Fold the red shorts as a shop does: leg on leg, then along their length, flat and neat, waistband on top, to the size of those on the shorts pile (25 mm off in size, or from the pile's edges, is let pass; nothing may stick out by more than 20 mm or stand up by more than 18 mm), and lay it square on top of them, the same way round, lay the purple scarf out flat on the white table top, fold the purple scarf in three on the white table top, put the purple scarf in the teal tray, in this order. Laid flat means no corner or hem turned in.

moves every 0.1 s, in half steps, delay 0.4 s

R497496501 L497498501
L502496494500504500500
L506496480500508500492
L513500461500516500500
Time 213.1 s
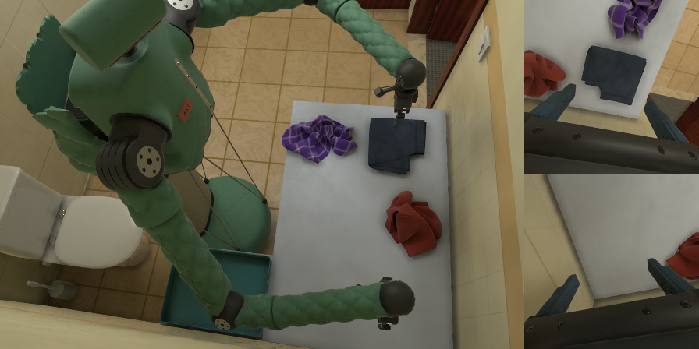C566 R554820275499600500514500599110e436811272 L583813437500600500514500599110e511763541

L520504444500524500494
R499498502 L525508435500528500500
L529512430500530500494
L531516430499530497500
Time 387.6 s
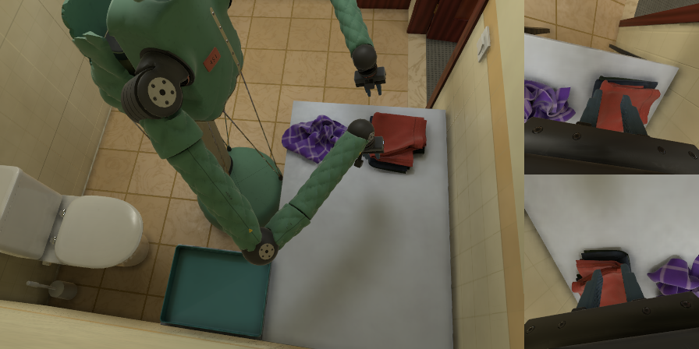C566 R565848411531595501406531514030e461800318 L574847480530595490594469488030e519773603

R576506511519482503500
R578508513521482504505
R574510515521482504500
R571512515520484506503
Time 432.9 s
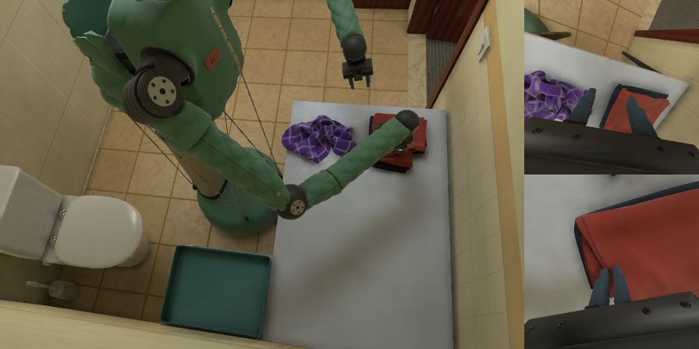C566 R590868426499600499514501599008e485806355 L560843487520598492598479496050e514768611

R447512516
R480528506
R498530503
R500524500
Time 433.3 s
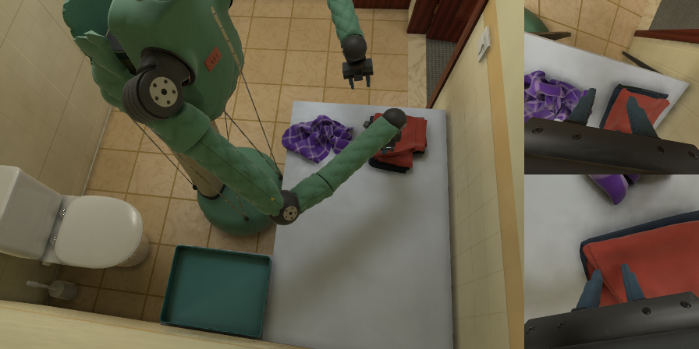C566 R578867429500600500514500599040e477811351 L560843487520598491598479496050e514768611

R498514499
R497508498
hold
hold
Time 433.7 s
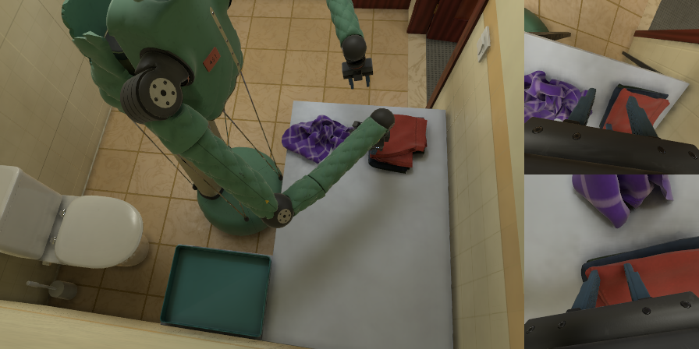C566 R571872431500600500514500599040e474813350 L560843487520598492598479496050e514768611

hold
R498500499
R498484499
R498468499
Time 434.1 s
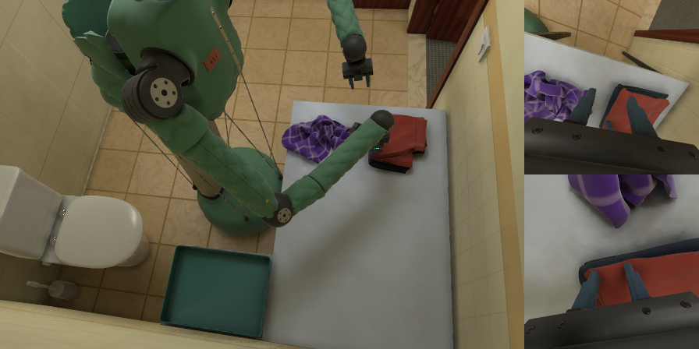C566 R571874431500600500514500599040e473814351 L560843487521597491598479496050e514768611

R499462497
R498466503500500500505 L497496498
R501480532
R506492561
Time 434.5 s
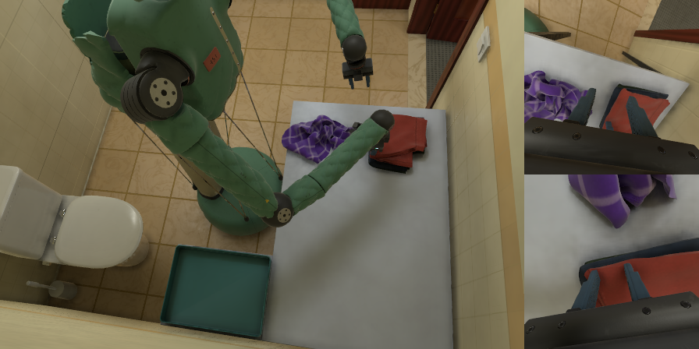C566 R571873432500600500514500599040e474814350 L560843487520598492598479496050e514768611

R507496576
R509496578e537496565
R511496574
R512498570
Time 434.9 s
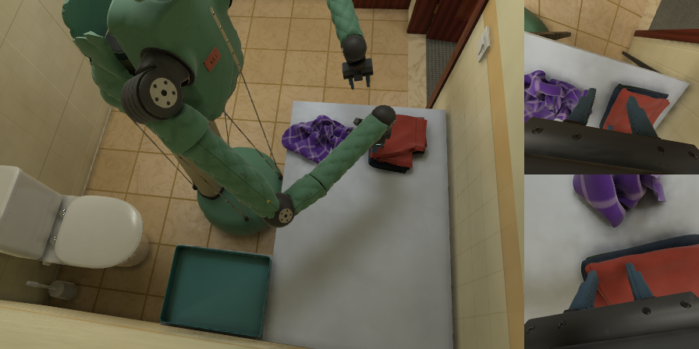C566 R572867434500600500514500599045e475813351 L560843487521598492598479496050e514768611

R504512541
R498524513
R496528499
R496522499
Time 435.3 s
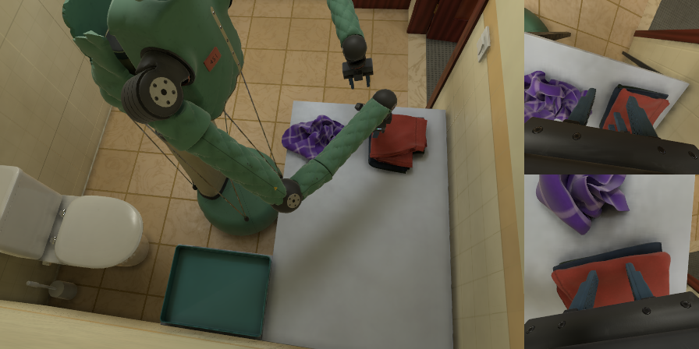C566 R574867451500600500514500599045e482813364 L560843487520598491598479496050e514768611

R497516498
R498510499
hold
hold
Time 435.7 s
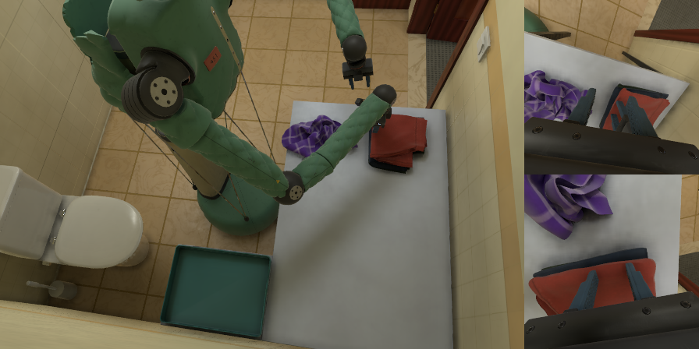C566 R575872456500600500514500599045e482814370 L560843487521598492598479496050e514768610

hold
R498498499
R498482499
R498466499
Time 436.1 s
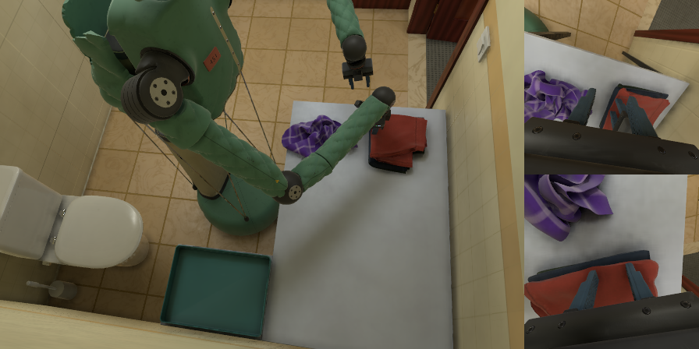C566 R575874456500600500514500599045e482814370 L560843487521597492598479496050e514768610

R499460497e518486498
R497466498
R497476498
hold
hold
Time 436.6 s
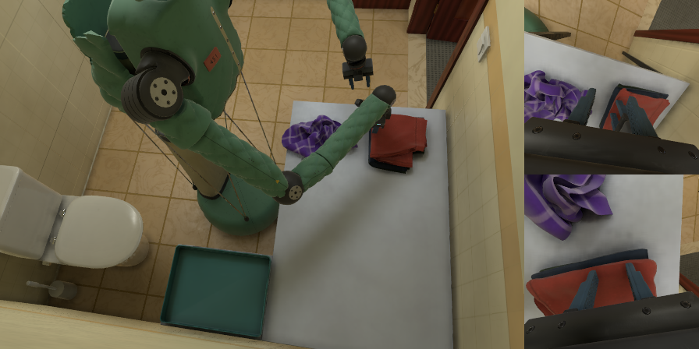C566 R575871456500600500514500599045e482814370 L560843487520598492598479496050e514768610

hold
R497496486506500499500
R499494468513500499500
R498492444521500497500
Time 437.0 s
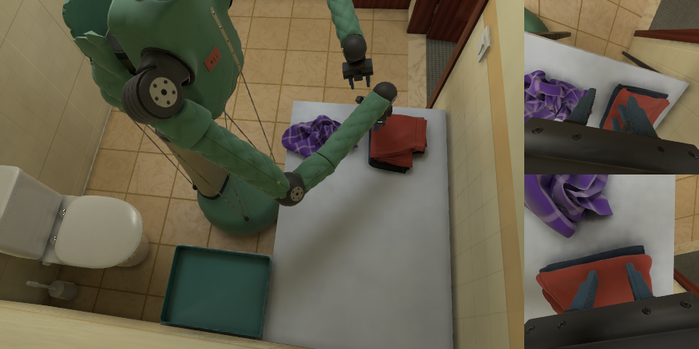C566 R575867456500600500514500599045e484813368 L560843487521597491598479496050e514768610

R498486430528498497500
R498486420531498496500
R499488421532500495500
R501492422534500496500
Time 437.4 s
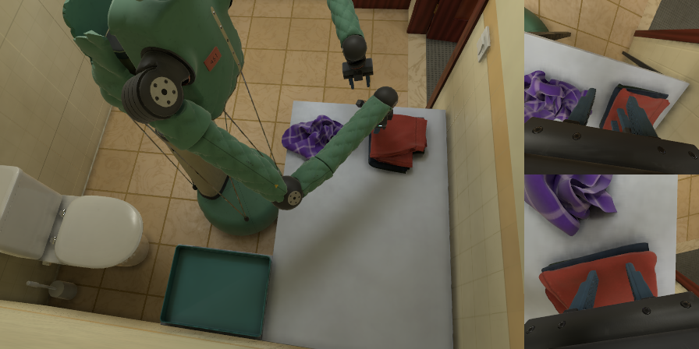C566 R576866452500600506514494599045e481813365 L560843487520598491598479496050e514768610

R500494426534500496500e455504452
R499496428534500496500
R499496432535500494500
R499498440535500494500
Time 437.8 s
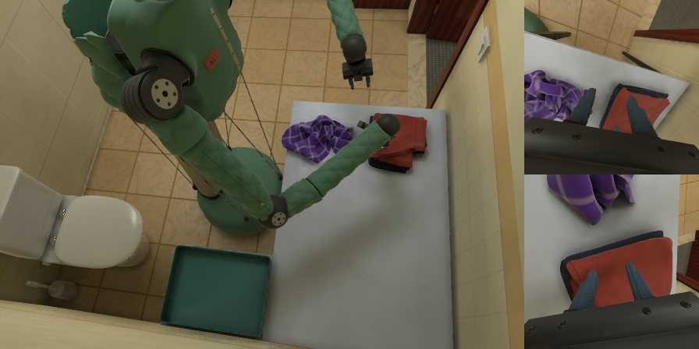C566 R576864435504596529513471595045e470816350 L560843487521598492598479496050e514768610

R502498439532502495500
R501502436534502496500
R499504442534500496500
R499506442532500495500
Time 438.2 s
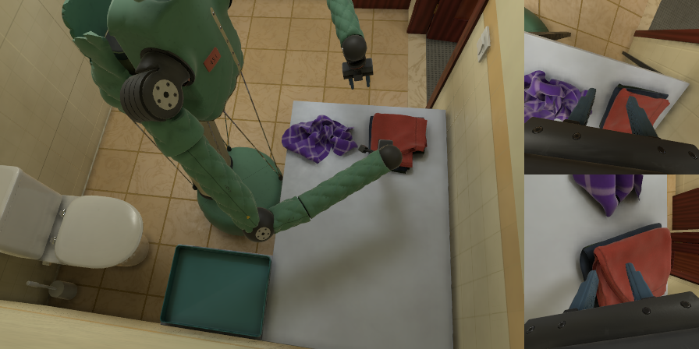C566 R576864420507585552511448585045e458818339 L560843487520598492598479496050e514768611

R499506450529500495500
R498506463524500496500
R499502476517500497500
R499500487508500498500
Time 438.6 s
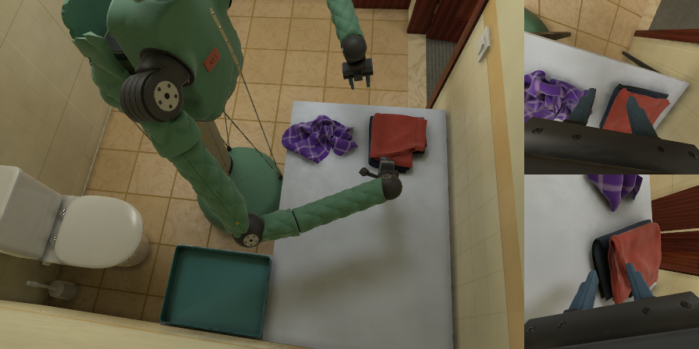C566 R577865407509570571509428569045e449820336 L560843487520598492598479496050e514768611

hold
hold
hold
L496498495500506500500
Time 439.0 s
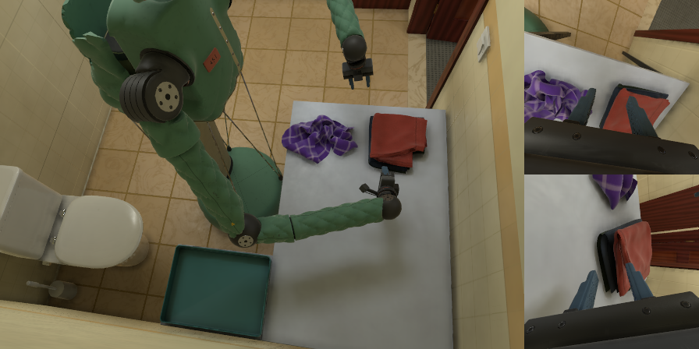C566 R577866400511558581507418557045e445822336 L560843487520598492598479496050e514768611

L494500491502514501503
L493504486503522502500
L492508483505528503497
L491510480507532504500
L491510480507534504500
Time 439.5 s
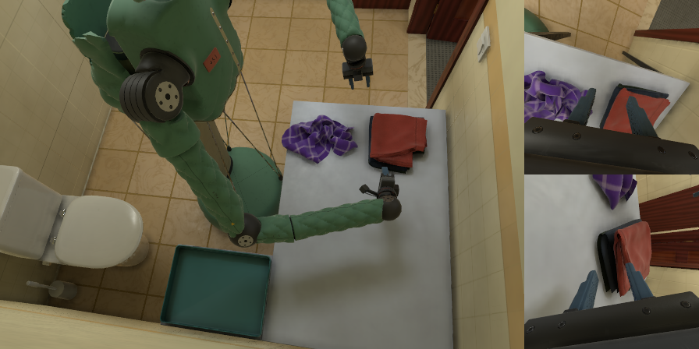C566 R577866400511557581508418557045e445822337 L560843487520598491598479494050e514768611

L491512480505534503500
L490514482505534503500
L490514482507536504500
L492514483507534504497
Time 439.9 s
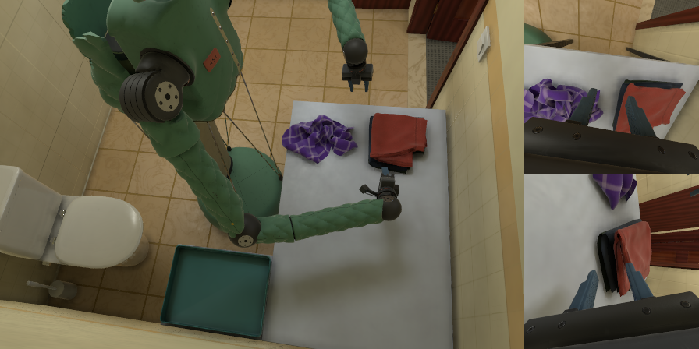C566 R577866400511557581508418557045e445822337 L558845483516598491595482475047e517769608

L491518480507534504507
L491518480505534503500
L492518483505536503500
L492520483505536503500
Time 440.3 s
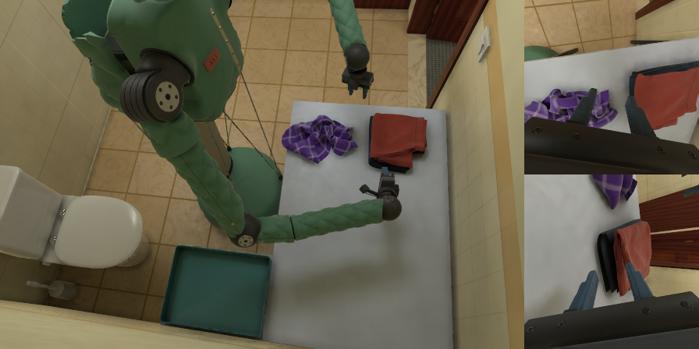C566 R577866400511557581508418557045e445822337 L557848480511599492586487450047e520771604

L492520483507534504500
L494520484507534504497
L494518484505534503500
L492520483505534503507
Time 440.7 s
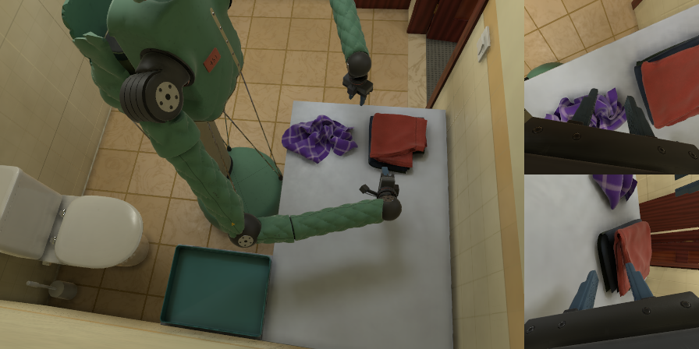C566 R577866400511557581508418557045e445822337 L556853476506600494570492429044e523773599

L494520484506534502500
L492522483504534501500
L494526484502536501500
L495528485500536500500
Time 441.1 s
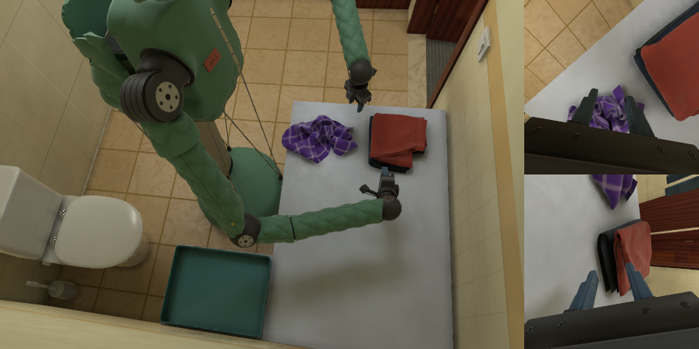C566 R577866400511557581508418557045e445822337 L555858472501600497550497413041e527776594

L494528484498536499500
L492530483500536500500
L495530485500532500500
L495528485500530500500
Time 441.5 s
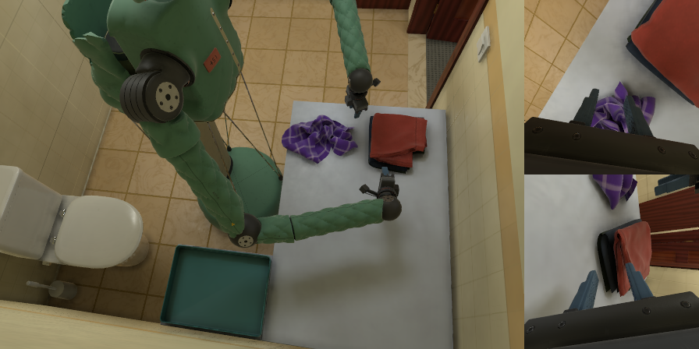C566 R577866400511557581508418557045e445822337 L554864469500600500526500403041e530778589

L495520490500524500500
L495514492500518500500
hold
L497500498
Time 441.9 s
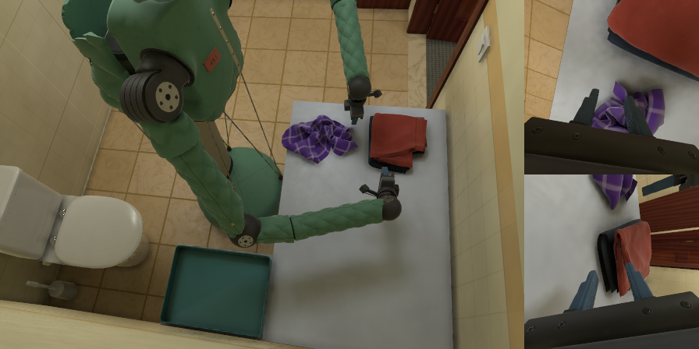C566 R577866400511557581508418557045e445822336 L554871466500600500499500400041e531780585

hold
hold
L495514492
L492532487501502498500
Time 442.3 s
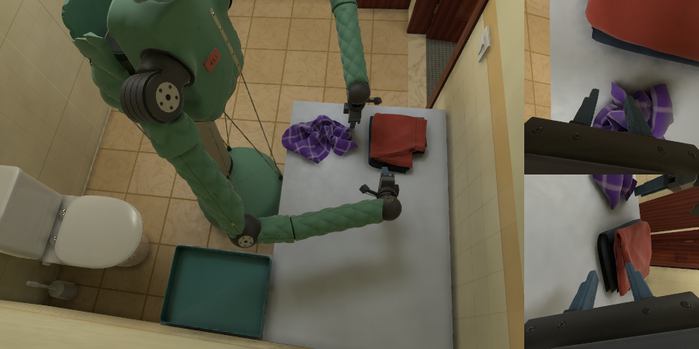C566 R577866400511557581508418557045e445822337 L553874464499600500486500401041e532781583

L490540489
L494536494
L498522499
L497506501498500499500
hold
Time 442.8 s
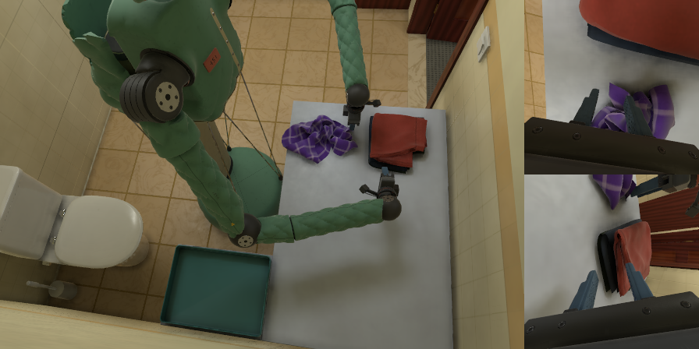C566 R577866400511557581508418557045e445822336 L553878463500600500486500401041e532783581

hold
hold
hold
L498498499
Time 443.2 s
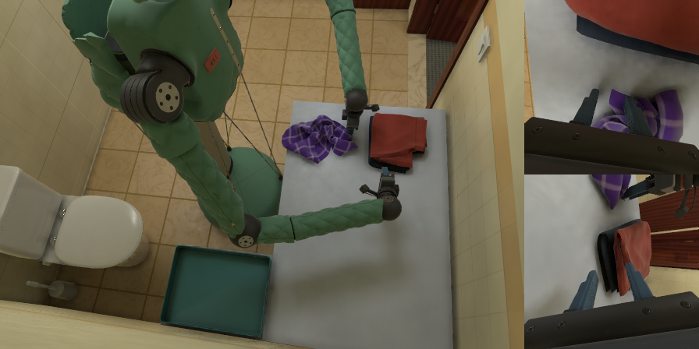C566 R577866400511557581508418557045e445822337 L552884462500600500486500401041e531785579

L498502499
hold
L497502498
L498502499
L498504499
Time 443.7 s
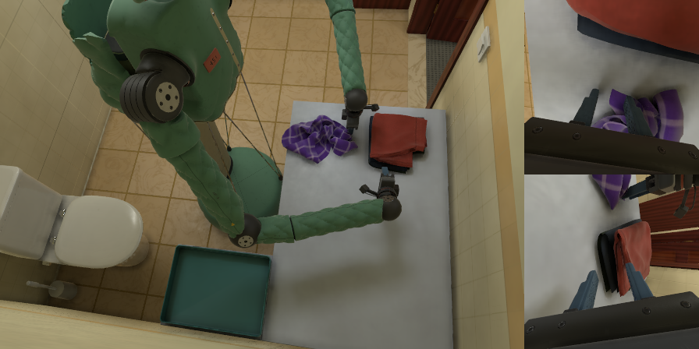C566 R577866400511557581508418557045e445822337 L552884463500600500486500401041e531785579

L498504499
L496504499
hold
hold
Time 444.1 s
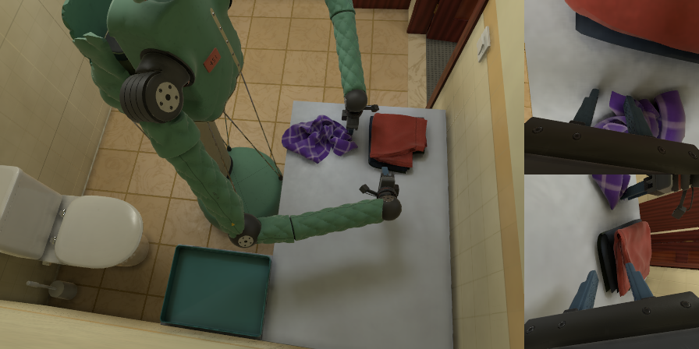C566 R577866400511557581508418557045e445822337 L552885462500600500486500401041e531786579

hold
L497504501502500501489
hold
L497502501
L497502501
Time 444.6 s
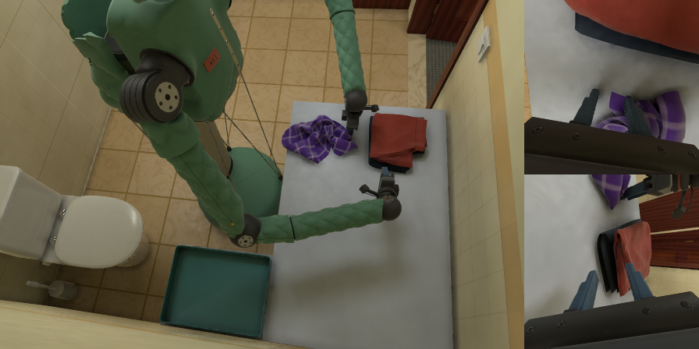C566 R577866400511557581508418557045e445822337 L552885462500600499486499401041e531786579

L497502501501500498490
hold
hold
hold
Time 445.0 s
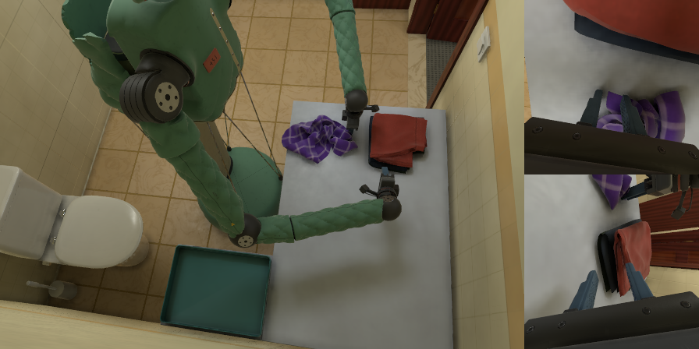C566 R577866400511557581508418557045e445822337 L552885462500600499486499401030e531786579

L497502501502500501490
hold
L496504499501500498497
hold
L496502499500500500494
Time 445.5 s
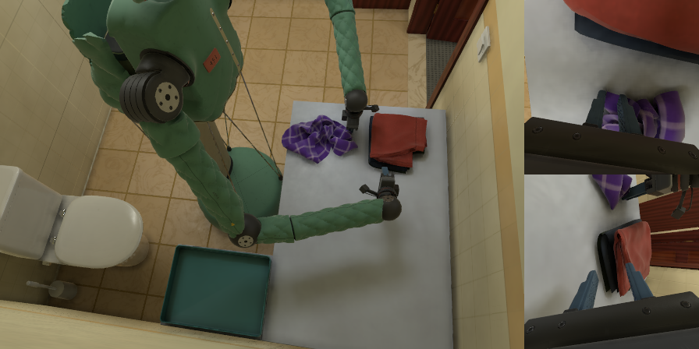C566 R577866400511557581508418557045e445822337 L552885462500600499486499401020e531786579

L496502499500500500494
hold
hold
L496504499
